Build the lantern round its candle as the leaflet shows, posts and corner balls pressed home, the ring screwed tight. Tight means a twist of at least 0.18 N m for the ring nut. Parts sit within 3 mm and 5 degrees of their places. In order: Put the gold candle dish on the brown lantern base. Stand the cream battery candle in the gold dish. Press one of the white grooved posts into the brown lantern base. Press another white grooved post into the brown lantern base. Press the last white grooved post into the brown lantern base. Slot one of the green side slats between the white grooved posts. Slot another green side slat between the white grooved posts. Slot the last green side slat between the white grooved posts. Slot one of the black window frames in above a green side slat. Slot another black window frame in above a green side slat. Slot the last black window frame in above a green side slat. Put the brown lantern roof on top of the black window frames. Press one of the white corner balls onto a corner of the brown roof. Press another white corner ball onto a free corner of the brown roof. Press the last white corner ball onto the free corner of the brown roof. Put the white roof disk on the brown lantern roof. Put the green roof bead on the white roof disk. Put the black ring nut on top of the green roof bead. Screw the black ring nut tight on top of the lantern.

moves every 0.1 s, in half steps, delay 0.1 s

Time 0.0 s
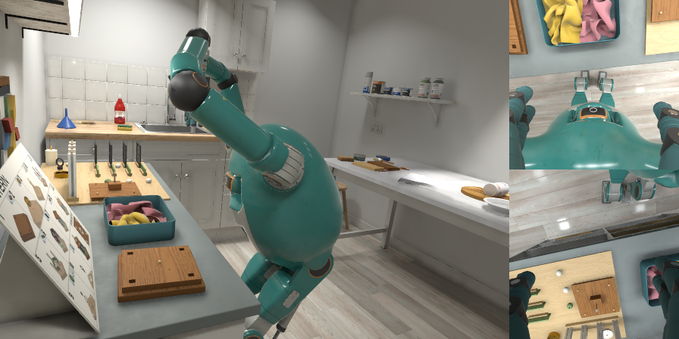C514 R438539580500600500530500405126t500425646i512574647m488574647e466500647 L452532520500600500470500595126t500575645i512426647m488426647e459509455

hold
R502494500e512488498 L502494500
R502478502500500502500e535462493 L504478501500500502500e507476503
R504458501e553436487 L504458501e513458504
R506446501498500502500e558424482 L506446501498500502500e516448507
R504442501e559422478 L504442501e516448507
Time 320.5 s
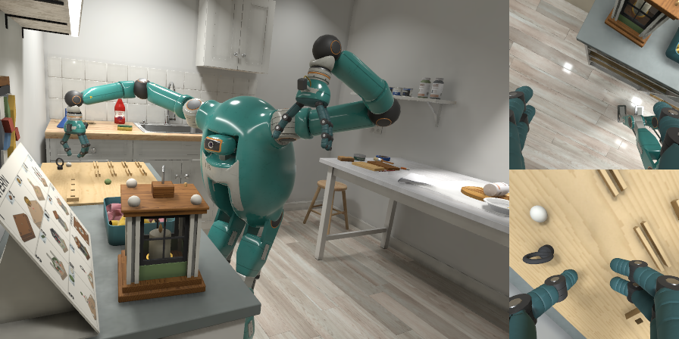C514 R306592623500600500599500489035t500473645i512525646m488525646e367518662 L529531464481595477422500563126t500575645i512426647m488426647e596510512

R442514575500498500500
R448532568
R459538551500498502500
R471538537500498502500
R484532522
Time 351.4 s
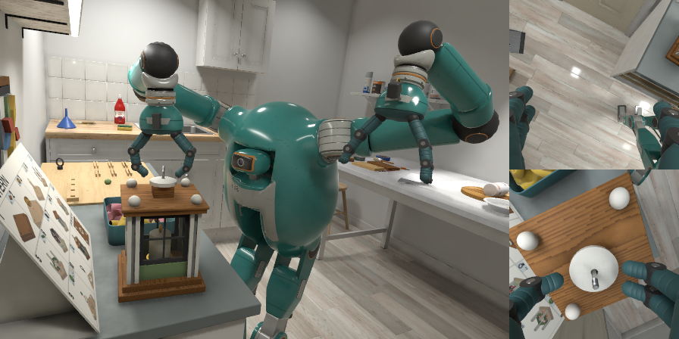C514 R452549430506600501600494502061t500459639i512538639m488538638e425507498 L559531401481595477422500563126t500575645i512426647m488426647e626510449

R500462500t500501499
R500482500m500500501
R500496500
hold
Rt500499500
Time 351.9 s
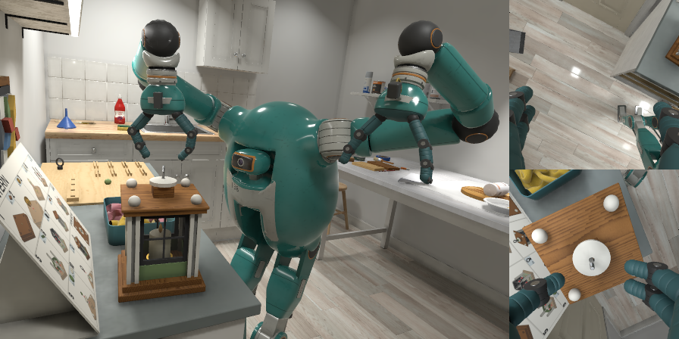C514 R452543430506600502600494502062t500460639i512539640m488539640e427504498 L559531401481595477422500563126t500575645i512426647m488426647e626510449

hold
Rt500494503i500505503m500505502
Rt500483507i500511506m500515506
Rt500474507i500527507m500523507
Rt500474504i500528504m500528504
Rt500484501i500518501
Rt500493500i500510499m500511499
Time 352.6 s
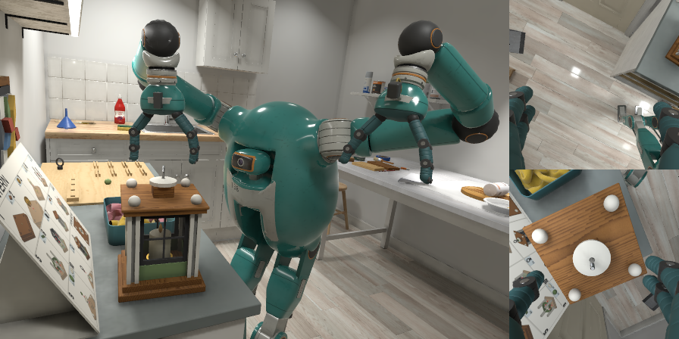C514 R452543430506600502600494502123t500430646i512569647m488570647e427504498 L559531401481595477422500563126t500575645i512426647m488426647e626510449

Rt500495500
Rt500496499
Rm500501500
R500498500t500504499i500495500m500495500
R498492502t500512500i500487500m500487500
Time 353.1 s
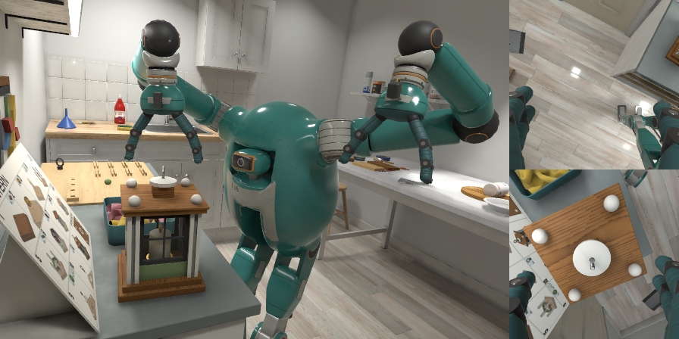C514 R452543430506600502600494502126t500426645i512572646m488573647e427504498 L559531401481595477422500563126t500575645i512426647m488426647e626510449

R495486507t500512500i500487500
R485488526t500511500i500488500m500489500
R474494544t500507500i500488500m500488500e455486540
R460506565498498500500t500506500i500488500m500488500e433484562
R450516584t500505500i500488500m500488500
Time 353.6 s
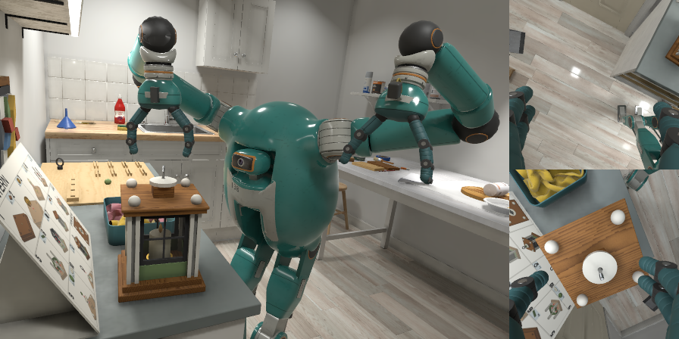C514 R445541442505600500600495503091t500443646i512551646m488551647e418501507 L559531401481595477422500563126t500575645i512426647m488426647e626510449

R443528593t500506500i500488500m500488500
R444536595502500502500t500507500i500488500m500488500
R444538595502498502500t500509500i500488500m500488500
R444538595t500510500i500488500m500488500
R442536595t500510500i500488500m500488500
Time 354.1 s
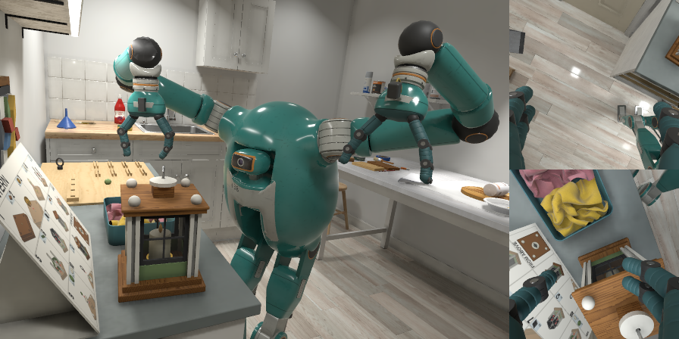C514 R430551468505600501600495503062t500454646i512533647m488534647e398506532 L559531401481595477422500563126t500575645i512426647m488426647e626510449

R440536596500500502500t500509500i500495500m500495500
R442536595500498502500t500510500i500495500m500495500
R444534595t500512500i500497500m500496500
R442534595t500512500
R440536598t500503499i500496499m500496499
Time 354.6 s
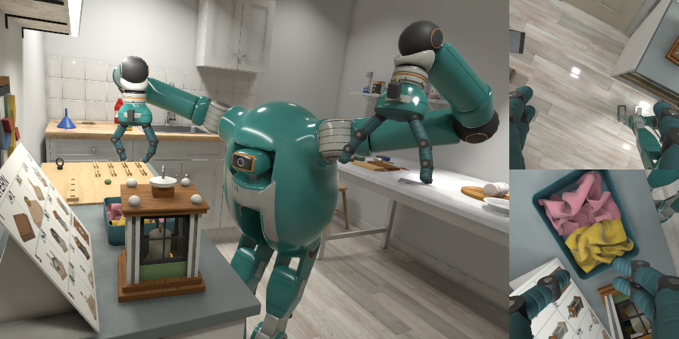C514 R415560492504600500600496504041t500469646i512527647m488527647e390511562 L559531401481595477422500563126t500575645i512426647m488426647e626510449

R440538598500498502500t500503500i500499500m500499500
R442538597t500502500
R442536595
R440536596
R439536594
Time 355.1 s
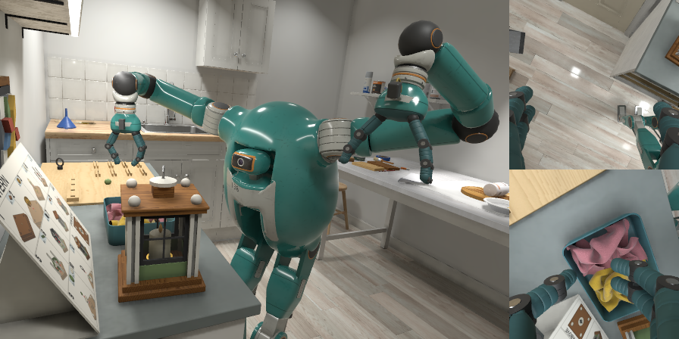C514 R399570519503600500600497505036t500472646i512526647m488526647e396512593 L559531401481595477422500563126t500575645i512426647m488426647e626510449

R442538595500498502500
R442538595
R444538595
R444538595500498502500
R442538595e541490543
